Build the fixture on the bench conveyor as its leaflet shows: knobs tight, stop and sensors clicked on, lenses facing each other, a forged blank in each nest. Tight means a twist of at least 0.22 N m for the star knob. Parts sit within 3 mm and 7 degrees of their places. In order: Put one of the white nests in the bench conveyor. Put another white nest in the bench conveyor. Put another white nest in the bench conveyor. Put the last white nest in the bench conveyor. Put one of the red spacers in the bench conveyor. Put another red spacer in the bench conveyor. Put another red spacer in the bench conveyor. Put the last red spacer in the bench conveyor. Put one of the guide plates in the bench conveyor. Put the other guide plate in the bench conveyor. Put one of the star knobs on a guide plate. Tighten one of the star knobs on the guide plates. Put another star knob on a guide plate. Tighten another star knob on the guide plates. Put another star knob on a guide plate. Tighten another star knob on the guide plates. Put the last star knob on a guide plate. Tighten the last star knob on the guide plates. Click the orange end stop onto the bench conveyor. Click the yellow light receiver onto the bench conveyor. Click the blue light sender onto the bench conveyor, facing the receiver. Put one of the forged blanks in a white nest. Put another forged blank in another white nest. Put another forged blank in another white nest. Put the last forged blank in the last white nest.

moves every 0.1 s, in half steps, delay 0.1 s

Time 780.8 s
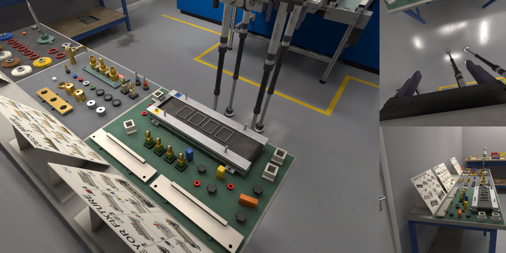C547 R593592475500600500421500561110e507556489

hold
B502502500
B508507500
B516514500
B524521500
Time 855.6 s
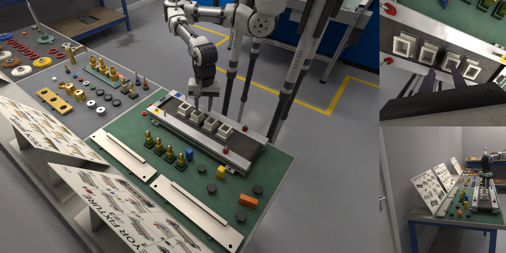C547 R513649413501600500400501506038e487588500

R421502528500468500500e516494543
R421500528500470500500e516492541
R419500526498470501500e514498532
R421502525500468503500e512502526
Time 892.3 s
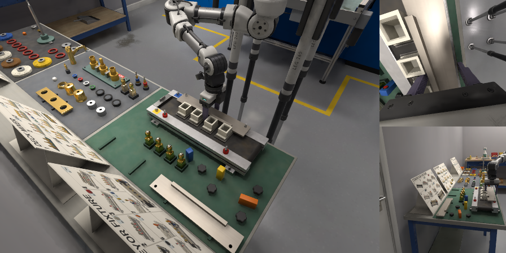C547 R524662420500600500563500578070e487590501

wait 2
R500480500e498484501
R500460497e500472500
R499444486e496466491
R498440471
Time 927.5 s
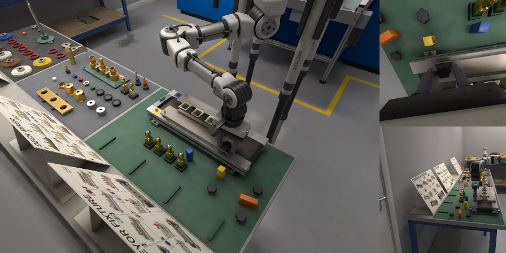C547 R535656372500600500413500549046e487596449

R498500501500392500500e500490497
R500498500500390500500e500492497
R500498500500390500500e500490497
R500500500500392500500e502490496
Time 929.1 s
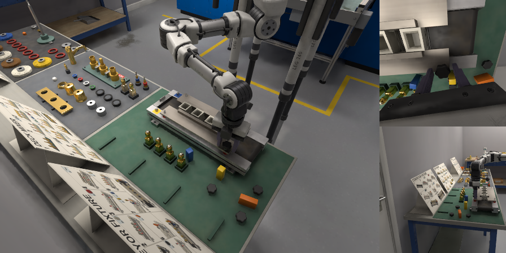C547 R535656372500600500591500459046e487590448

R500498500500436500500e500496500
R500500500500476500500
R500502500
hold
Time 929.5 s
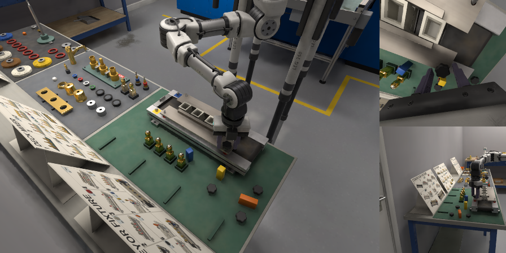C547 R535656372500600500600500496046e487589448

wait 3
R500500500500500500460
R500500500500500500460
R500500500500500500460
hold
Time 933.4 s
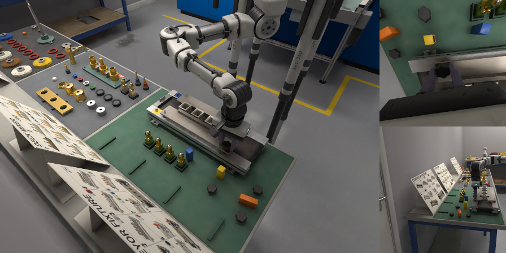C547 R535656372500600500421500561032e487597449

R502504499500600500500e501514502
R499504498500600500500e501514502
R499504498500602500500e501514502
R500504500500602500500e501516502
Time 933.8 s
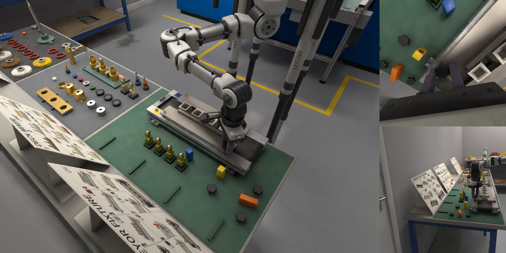C547 R535656372500600500493500600032e487600449

R500504500500600500500e503514500
R500504500500594500500e503514500
R500504500500560500500
R500504500500522500500
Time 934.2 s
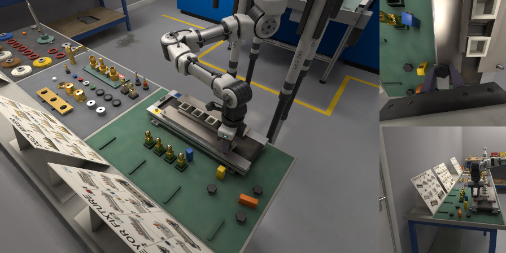C547 R535656372500600500552500585032e488602449

hold
R500504500500500500500
R500504500500500500514
hold
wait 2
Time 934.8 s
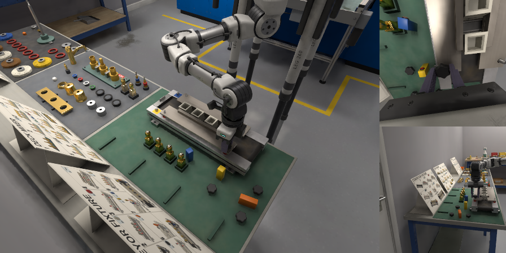C547 R535656372500600500554500584032e488602449

hold
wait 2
R500498500
R499496498500492500500
R500496500500456500500
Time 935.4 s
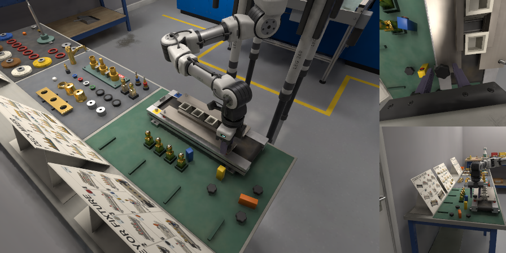C547 R535657372500600500554500584046e488602449

R500500500500414500500e497486500
R500502500500394500500e497482500
R500500500500392500500e499484498
R502498499500392500500e499488498
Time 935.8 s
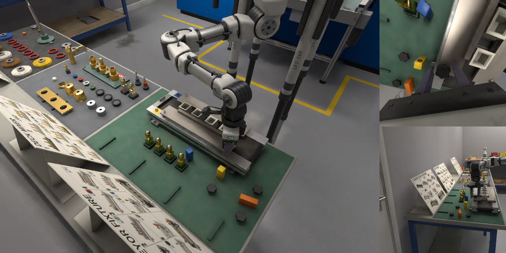C547 R535657372500600500504500600046e487600449

R500500500500392500500e499488498
R498500501500390500500e500488497
R498500501500390500500e500488497
R500500500500392500500e500490497
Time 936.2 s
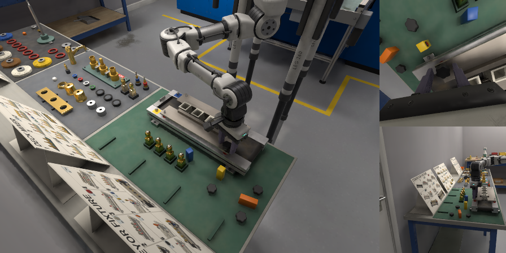C547 R535656372500600500431500572046e487597449

R502500499500392500500e500490497
R500500500500392500500e500488497
R500500500500392500500e500490497
R500500500500390500500e500492497
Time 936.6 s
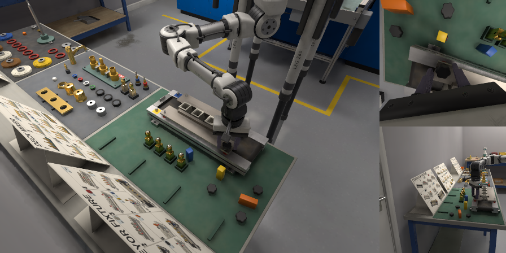C547 R535656372500600500400500501046e487595448

R500500500500390500500e500490497
R500500500500392500500e500492497
R500500500500392500500e498492501
R500500500500390500500e500494500
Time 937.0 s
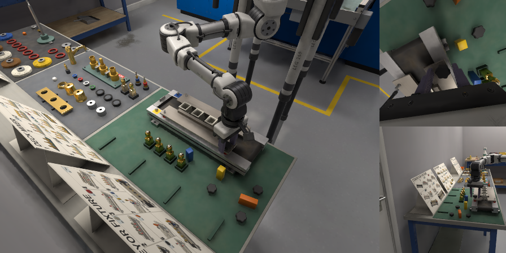C547 R535656372500600500430500428046e487593448

R500500500500390500500e500492500
R500502500500392500500e498492501
R500502500500392500500e498494501
R500500500500392500500e500496500
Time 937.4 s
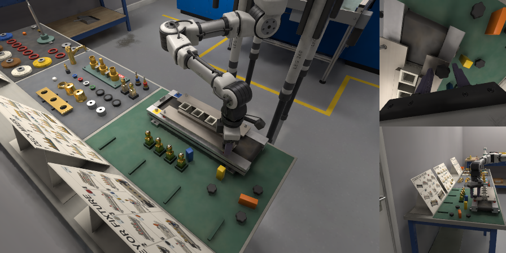C547 R535657372500600500503500400046e487592448

R500498500498392501500e500490500
R500500500500390500500e498492501
R500500500500390500500e500492500
R499498498500392500500e499494498
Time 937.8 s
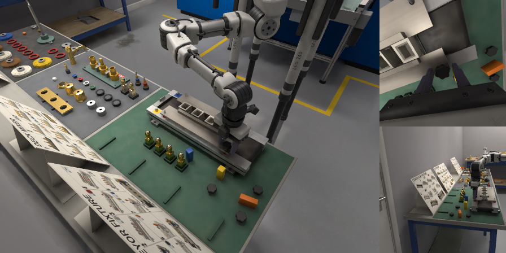C547 R535657372500600500575500433046e487590448

R500498500500400500500e500496500
R500500500500436500500e500498500
R500502500500476500500
hold
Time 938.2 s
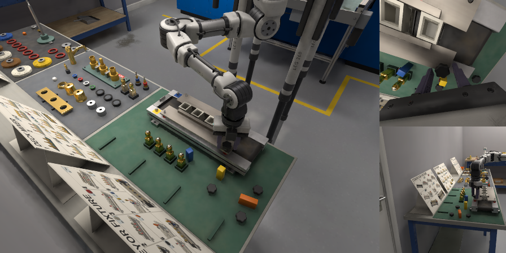C547 R535656372500600500600500494046e487589448

hold
hold
R500500500500500500496
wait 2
R500500500500500500496
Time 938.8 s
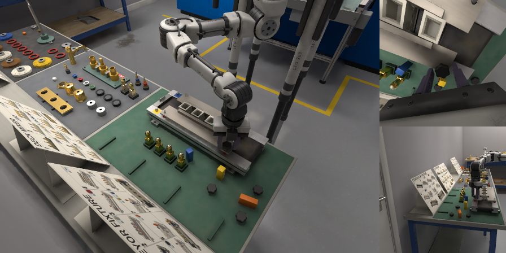C547 R535656372500600500600500496042e487589448

hold
R500500500500500500496
hold
R500500500500500500496
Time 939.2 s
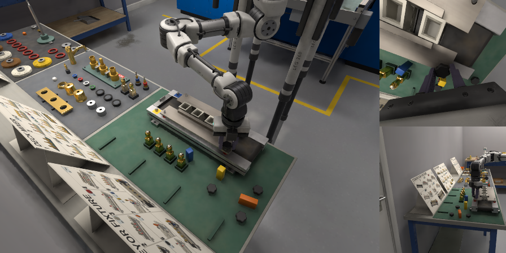C547 R535656372500600500600500496034e487589448

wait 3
R500500500500500500496
hold
hold
R500500500500544500500
R500500500500590500500
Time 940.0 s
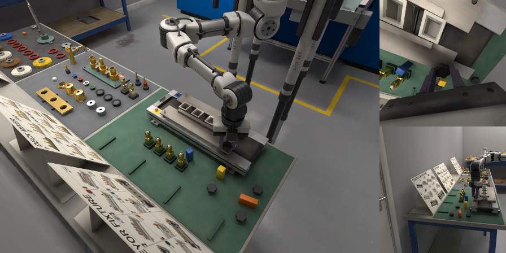C547 R535656372500600500600500496033e487589448

R500500500500608500500e500504500
R500500500500608500500
R502500499500608500500e500504500
R503500500500610500500e500504500
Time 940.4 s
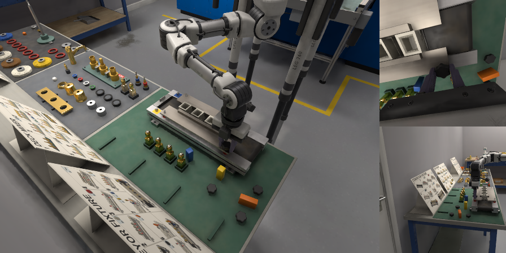C547 R535656372500600500573500431033e487590448

R503500500500610500500e500504500
R503500500500608500500e500508500
R503500500500608500500e500508500
R503500498500610500500e500508500
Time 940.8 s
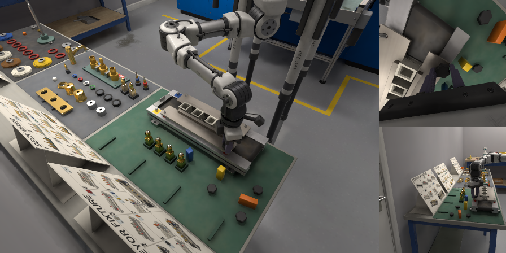C547 R535657372500600500501500400033e487592448

R503502498500610500500e500508500
R503502498500608500500e500508500
R503502498500608500500e500510500
R503502498500608500500e500510500
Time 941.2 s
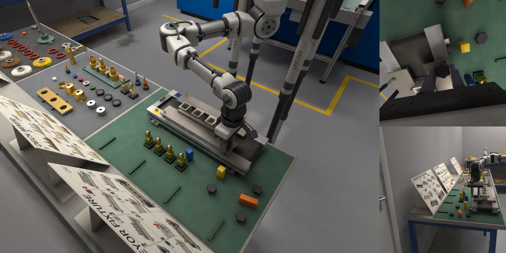C547 R535657372500600500428500430033e487593448

R502500496498610501500e500510500
R502500496498610501500e500510500
R502500496498608501500e500510500
R500500497498608501500e502510499
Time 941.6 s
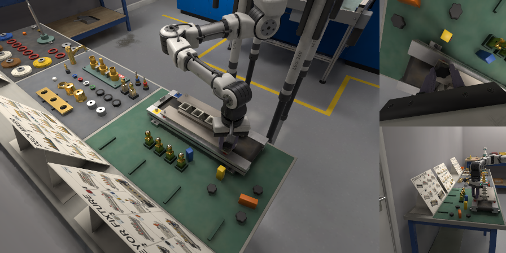C547 R535657372500600501400500504033e487595448

R500500497498608501500e501510502
R500500497500610500500e501512502
R499500496500610500500e502512499
R499500496500608500500e502512499
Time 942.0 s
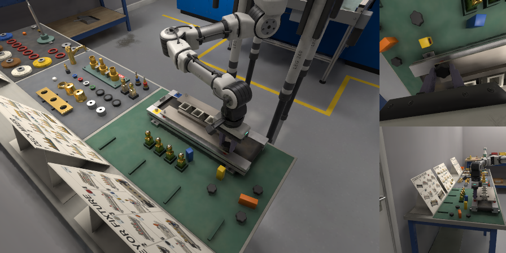C547 R535657372500600501433500575033e487598449

R499500498498608501500e501512502
R499500498498610501500e501514502
R499500498500610500500e502516499
R499500498500602500500e502514499
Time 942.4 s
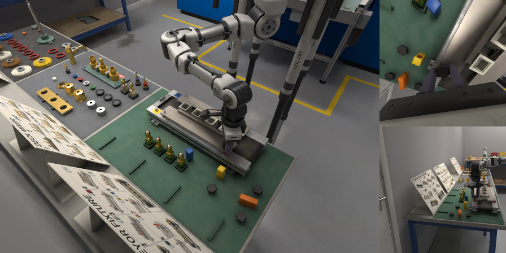C547 R535657372500600500507500600033e487600449

R499500498500564500500
R500500500500524500500
hold
hold
